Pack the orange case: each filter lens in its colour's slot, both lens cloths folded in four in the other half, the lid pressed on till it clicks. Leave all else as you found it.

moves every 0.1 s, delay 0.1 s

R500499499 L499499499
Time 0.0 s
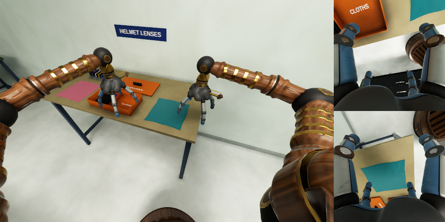C545 R547636391500600500402500480195t500390679i609500679m500609679r391500679e634575334 L426630398500600500598500520196t500610679i610500679m500390679r390500679e368570311 E489544

B501501499
L500499498 B503505498
B505509497
R497499499 B508514495
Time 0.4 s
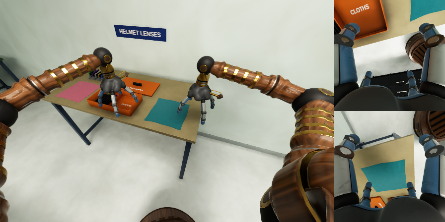C545 R547637391500600500402500480195t500390679i609500679m500609679r391500679e634575334 L425630398500600500598500520196t500610679i610500679m500390679r390500679e368570311 E489544

B511519493
B513523490
B515527489
L500499499 B518532488
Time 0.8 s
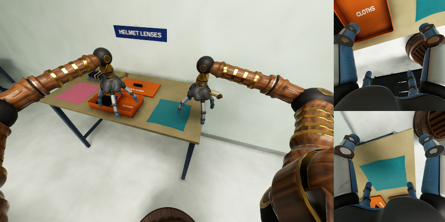C545 R546636391500600500402500480195t500390679i609500679m500609679r391500679e635575335 L425630398500600500598500520196t500610679i610500679m500390679r390500679e369570310 E489544

B521535486
B523539484
B525543483
B527546482
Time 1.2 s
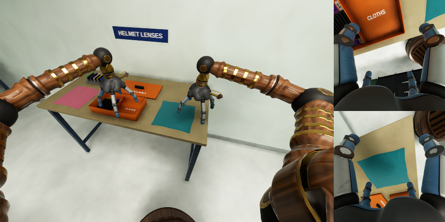C545 R546637392500600500402500480195t500390679i609500679m500609679r391500679e635575335 L425630399500600500598500520196t500610679i610500679m500390679r390500679e370570310 E489544

B529548481
B530551479
B532554478
B533556477
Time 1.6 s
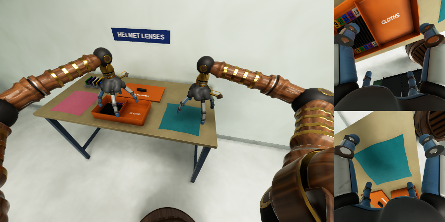C545 R547637391500600500402500480195t500390679i609500679m500609679r391500679e636575335 L425630399500600500598500520196t500610679i610500679m500390679r390500679e371570309 E489544

B535558477
B536560476
B536561475
B536562475
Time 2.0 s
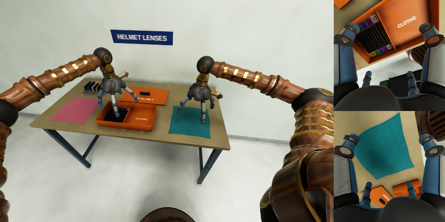C545 R547636391500600500402500480195t500390679i609500679m500609679r391500679e636575335 L426630399500600500598500520196t500610679i610500679m500390679r390500679e371570309 E489544

B537562475
B538562475
B538563475
B537562475
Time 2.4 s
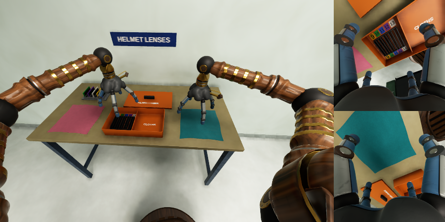C545 R547636392500600500402500480195t500390679i609500679m500609679r391500679e637575335 L426630399500600500598500520196t500610679i610500679m500390679r390500679e371570309 E489544

B536561475
B536560476
B535559476
B534557477
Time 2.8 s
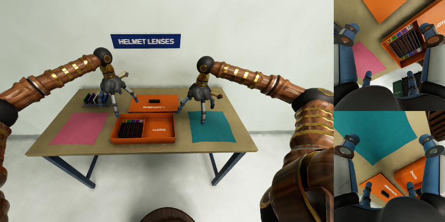C545 R547636391500600500402500480195t500390679i609500679m500609679r391500679e637575335 L426630399500600500598500520196t500610679i610500679m500390679r390500679e371570309 E489544

B532555478
B531553479
B530550480
B528547481
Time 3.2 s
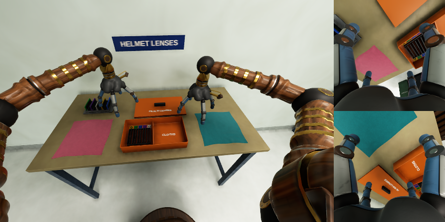C545 R547636391500600500402500480195t500390679i609500679m500609679r391500679e634575334 L426630398500600500598500520196t500610679i610500679m500390679r390500679e369570311 E489544

B526544482
B524541484
B521537485
B519533487
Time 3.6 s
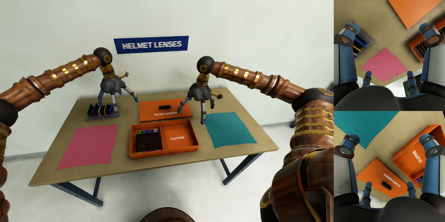C545 R547636391500600500402500480195t500390679i609500679m500609679r391500679e635575334 L426630398500600500598500520196t500610679i610500679m500390679r390500679e369569311 E489544

B517529489
B514525490
B512520491
B509516493
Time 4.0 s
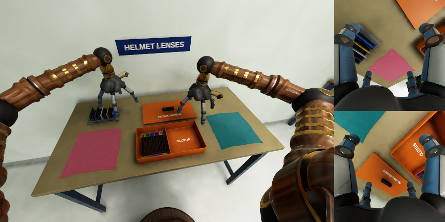C545 R547636391500600500402500480195t500390679i609500679m500609679r391500679e635575334 L426630398500600500598500520196t500610679i610500679m500390679r390500679e369570311 E489544

B506512496
B504507498
hold
hold
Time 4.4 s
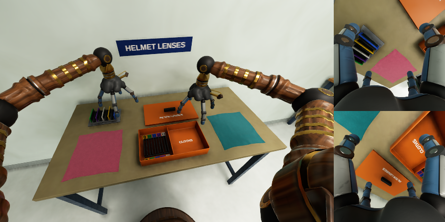C545 R547636391500600500402500480195t500390679i609500679m500609679r391500679e635575334 L426630398500600500598500520196t500610679i610500679m500390679r390500679e369570311 E489544

hold
hold
hold
hold
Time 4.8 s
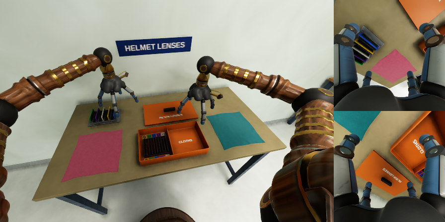C545 R547636391500600500402500480195t500390679i609500679m500609679r391500679e634575334 L426630398500600500598500520196t500610679i610500679m500390679r390500679e368570311 E489544

E506510
E521532
E536555
E542565
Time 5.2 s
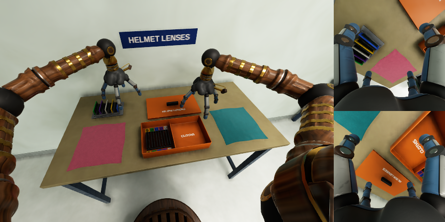C551 R558634389500600500401500487195t500390679i609500679m500609679r391500679e641573326 L438628405500600500599500513196t500610679i610500679m500390679r390500679e375567322 E493550

E534553
hold
hold
hold
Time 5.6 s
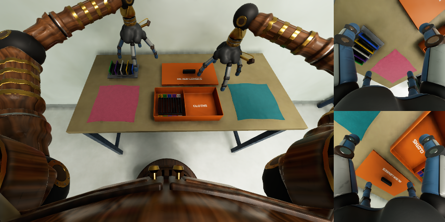C561 R576631384500600500400500498195t500390679i609500679m500609679r391500679e651569312 L458624413500600500600500502196t500610679i610500679m500390679r390500679e386564338 E500561

hold
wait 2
R500499498500499500500 L499499499500501500500i499500500m500501500r501500500
R506496492501495501500 L495500500500507500500t500494500i494500500m500506500r506500500
R513493485501490503500 L491501502500514500500t500488500i488500500m500512500r512500500
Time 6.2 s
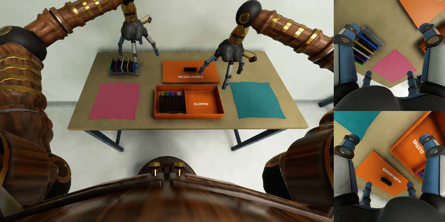C562 R578630383499600500400499495195t500390679i609500679m500609679r391500679e653569309 L459624414500600500600500496196t500608679i608500679m500392679r392500679e386564339 E500561

R520491478502485504500 L488502503500520500500t500489500i488500500m500511500r512500500
R524489474502482505500 L487503504500524500500t500491500i489500500m500511500r511500500
R525488472502480506500 L485503505500526500500t500494500i489500500m500511500r511500500e498500499
R525489472502480506500e518505462 L484503506500526500500t500495500i489500500m500511500r511500500e498499499
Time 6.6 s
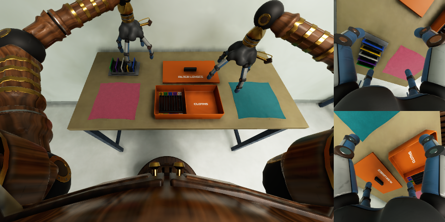C562 R586626374493600502404494473195t500390679i609500679m500609679r391500679e660571298 L454625416500600499594500467171t500596679i594500679m500405679r405500679e385565338 E500561

R526489472502480505500 L484503506501525500500t500494500i489500500m500511500r511500500e498501499
R526489472501480505500 L485504506501526500500t500493500i489500500m500511500r511500500e498501499
R524490473501481505500 L484504506500526500500t500492500i489500500m500511500r511500500
R523489475501482505500 L484502506500525500500t500492500i489500500m500511500r512500500
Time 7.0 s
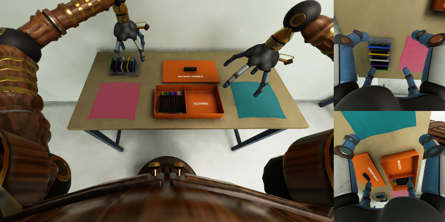C562 R599620361482598502420487441195t500390679i609500679m500609679r391500679e670575276 L446626420500600500570500428147t500587679i579500679m500421679r421500679e383563337 E500561

R519490479501485504500e505503477 L485503505500526500500t500491500i488500500m500511500r512500500
R514494484501489503500 L484504505500526500500t500491500i488500500m500512500r512500500
R507496491500494501500 L484504506500525500500t500491500i488500500m500512500r512500500
L484504505500525500500t500491500i488500500m500512500r512500500
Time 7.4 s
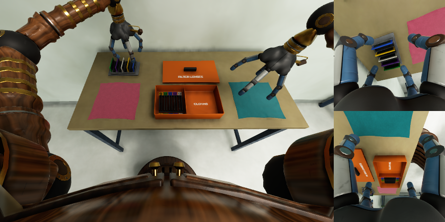C562 R606619354477597500432484428195t500390679i609500679m500609679r391500679e671577267 L440629422500600500541500409125t500577679i567500679m500432679r433500679e381565336 E500561

L484504506501526500500t500490500i488500500m500512500r512500500e500499501
L485504505501526500500t500489500i488500500m500512500r512500500
R499499499500500500500 L485502505500526500500t500488500i487500500m500513500r513500500
L485501505500526500500t500488500i487500500m500513500r513500500
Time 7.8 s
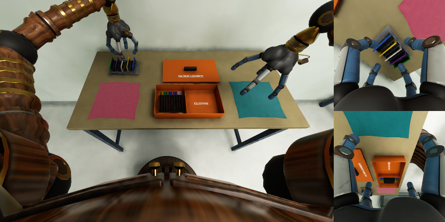C562 R606617354478597500433484428195t500390679i609500679m500609679r391500679e672577267 L433630425500600500496500400095t500562679i551500679m500448679r449500679e380565335 E500561

L485503505501526500500t500487500i487500500m500513500r513500500e501501501
L485504505501526500500t500487500i487500500m500513500r513500500e501500501
L485505505500526500500t500487500i487500500m500513500r513500500e503501502
L486506504500525500500t500487500i487500500m500513500r513500500e502503501
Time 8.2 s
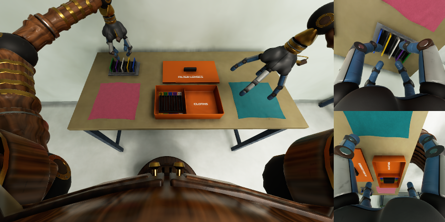C562 R606619354478597499433484428195t500390679i609500679m500609679r391500679e672577267 L428633428500600500461500408067t500548679i538500679m500461679r462500679e379566335 E500561

L489505504501524500500t500487499i493500499m500507499r506500499e502503501
L490507503501522500500t500487499i493500499m500507499r506500499
L491515502500514501500t500488500
R499499498 L492524501t500494497i487500495m500513495r513500495
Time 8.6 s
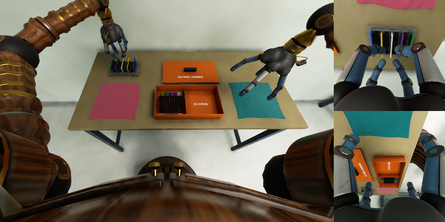C562 R606619354478597499433484428195t500390679i609500679m500609679r391500679e672578267 L423637430500600500432500427041t500532679i528500679m500472679r472500679e379568334 E500561

L496525501t500499500i499500500m500502500r502500500
L498521500501500500500t500498499i498500499m500502499r501500499
L499511499t500488495i487500493m500513493r512500493
L499503498t500500501i503500501m500497501r497500501
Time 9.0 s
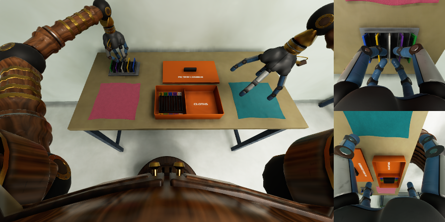C562 R606619354478597499433484428195t500390679i609500679m500609679r391500679e672578267 L422647431500600500431500428030t500527678i523500677m500477677r477500677e380574334 E500561

Lt500501501i500500501m500500501r500500501
Lt500496498i494500497m500507497r507500497
Lt500501500i502500501m500498501r498500501
Lt500502502i507500503m500493503r494500503
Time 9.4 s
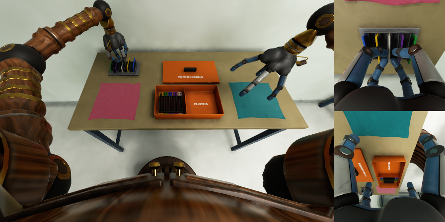C562 R606619354478597499433484428195t500390679i609500679m500609679r391500679e672578267 L422647431500600500431500428018t500522676i516500675m500484675r483500675e379574334 E500561

hold
hold
hold
hold
R499498498 L499499498
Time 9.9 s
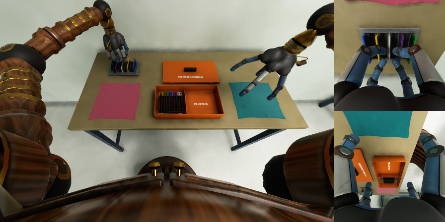C562 R606619354478597499433484428195t500390679i609500679m500609679r391500679e672578267 L422647431500600500431500428032t500526679i526500679m500474679r475500679e379574334 E500561

hold
hold
hold
L498508499e504503503
L498518500499500499500e506507503
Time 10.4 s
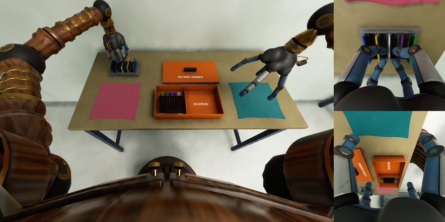C562 R606619354478597499433484428195t500390679i609500679m500609679r391500679e672578267 L421647430500600500431500428033t500526679i526500679m500474679r475500679e379574334 E500561

L499521500
L500518500
L499511498
L499503498
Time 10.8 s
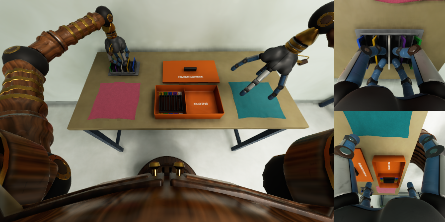C562 R606618354478597499433484428195t500390679i609500679m500609679r391500679e672577267 L421655431501600499431500428033t500526679i526500679m500474679r475500679e380577334 E500561

hold
Lt500497500i497500500m500503500r503500500
Lt500491500i491500500m500509500r508500500
Lt500488500i488500500m500513500r512500500
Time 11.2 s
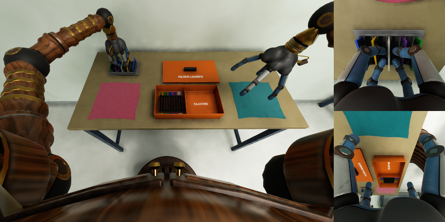C562 R606618354478597499433484428195t500390679i609500679m500609679r391500679e672577267 L421656431500600499431500428030t500525679i525500679m500475679r476500679e380578334 E500561

Lt500497499i497500499m500503499r503500499
Lt500495497i492500496m500508496r508500496
Lt500499499i498500499m500503499r502500499
Lt500495499i493500498m500507498r507500498
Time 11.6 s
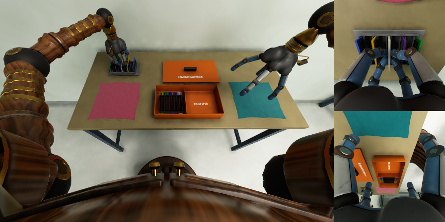C562 R606618354478597499433484428195t500390679i609500679m500609679r391500679e672577267 L421656431500600499431500428014t500517678i516500678m500484678r484500678e380578334 E500561

Lt500493498i490500496m500510496r510500496
L500497499t500491496i487501493m499513493r513500493
L500487499r511499494
L499475499i489502494r510498495
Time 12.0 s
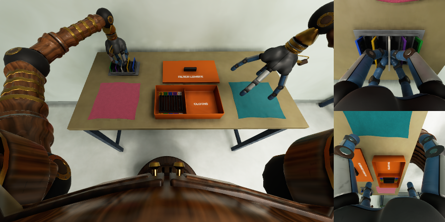C562 R606618354478597499433484428195t500390679i609500679m500609679r391500679e672577267 L421655431500600499431500428009t500514678i514499678m501486678r487501678e380577334 E500561

L499468498r509497495e500483501
L499468499m498511494
L499479499i489503494
hold
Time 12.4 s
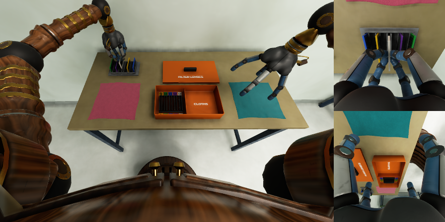C562 R606618354478597499433484428195t500390679i609500679m500609679r391500679e672577267 L421644431500600500431500428009t500514678i514499678m501486678r487501678e379571334 E500561

hold
hold
L508494492t500494497i491504495m497510495r508496496
L517488484t500495497i492504496m497508496r506496497
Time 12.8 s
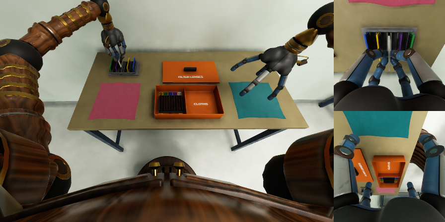C562 R606618354478597499433484428195t500390679i609500679m500609679r391500679e672577266 L422642430500600499431500428009t500514678i514499678m501486678r487501678e379570334 E500561

R499499498 L526484477t500496498i494504497m497507497r505495498
L533484472m497506497r504495498e498493499
L538488469500500500500t500497498i495504497e499495499
L540492468i495504498m497505497r504496498e502500501
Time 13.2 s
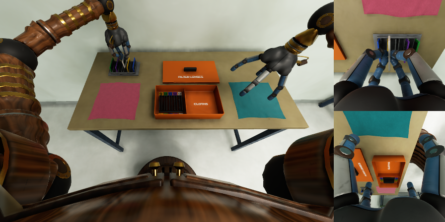C562 R606619354478597499433484428195t500390679i609500679m500609679r391500679e672577267 L435636420500600500431500428010t500515678i514499678m501486679r486501678e376568333 E500561

L540496468i496504498r503496498e505502503
L540499467t500497499e506502504
L540500467500500499500e507502505
L540500467e510503507
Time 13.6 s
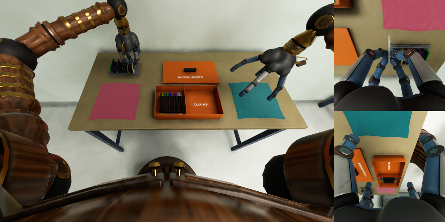C562 R606619354478597499433484428195t500390679i609500679m500609679r391500679e672578267 L453635406500600501431500428010t500515678i515499678m501486678r486501678e377568333 E500561

L540498467m496504498r503497499e512502508
L540499467e516505510
L540499467e518503511
L540500467e520501512
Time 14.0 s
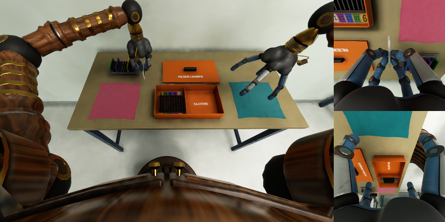C562 R606618354478597499433484428195t500390679i609500679m500609679r391500679e672577267 L471634392500600501431501428010t500515679i515499678m501485679r486501678e383569337 E500561

L540500467i497503498
L540499467
L539499467
L539499468500500500500e527500513
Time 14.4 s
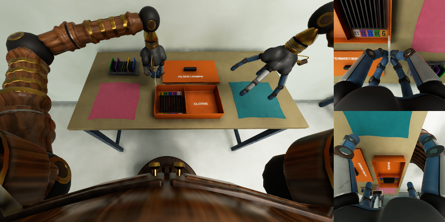C562 R605618354478597499433484428195t500390679i609500679m500609679r391500679e671577267 L487634380500600501431501428010t500515679i515499678m501485679r486501678e390569341 E500561

L540499468e529500513
L540499467e532501513
L539499467500500499500e534501512
L538500468e535502511
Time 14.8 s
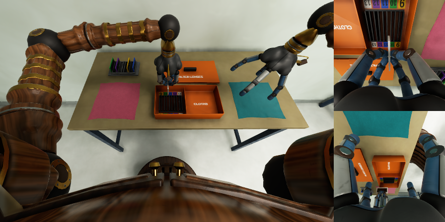C562 R605618354478597499433484428195t500390679i609500679m500609679r391500679e671577267 L505634366500600502431501428010t500515679i515499678m501485679r486501678e403568347 E500561

L534504472
L528510476
L517515484
L507518492
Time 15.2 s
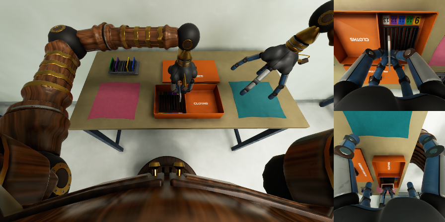C562 R605617354478597500433484428195t500390679i609500679m500609679r391500679e671576267 L522636353500600502431501428010t500515679i515499678m501485679r486501678e418571352 E500561

L501511497
hold
hold
L499499499
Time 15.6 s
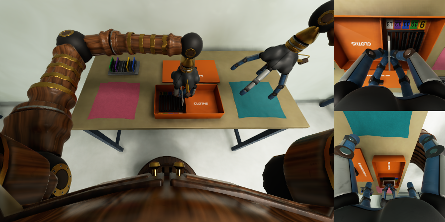C562 R605617354478597499433484428195t500390679i609500679m500609679r391500679e671576267 L523641352500600502431501428010t500515679i515499678m501485679r486501678e418573351 E500561

hold
L499500499501500500500
hold
L499499499
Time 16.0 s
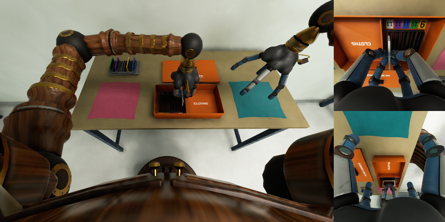C562 R605617354478597499433484428195t500390679i609500679m500609679r391500679e671576267 L523641352500600502431502428010t500515679i515499678m501485679r486501678e418573351 E500561

L499500499501500500500
L499505500505501501500
L499512500509502503500
L499518498509501502500
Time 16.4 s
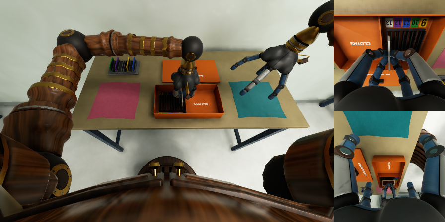C562 R605617354478597499433484428195t500390679i609500679m500609679r391500679e671576267 L523643353499600507430504429010t500515679i515499678m501485679r486501678e419573352 E500561

L499520497506500501500
L498518497504500500500
L498515497503500500500e502505500
L499508495
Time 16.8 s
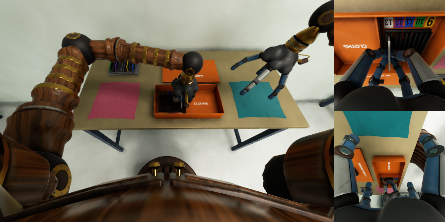C562 R605617354478597499433484428195t500390679i609500679m500609679r391500679e671576267 L522652352497599516430509429010t500515679i515499678m501485679r486501679e421575352 E500561

L499502492
L499500491499500500500
L499500493497500500500
L499501497495500500500
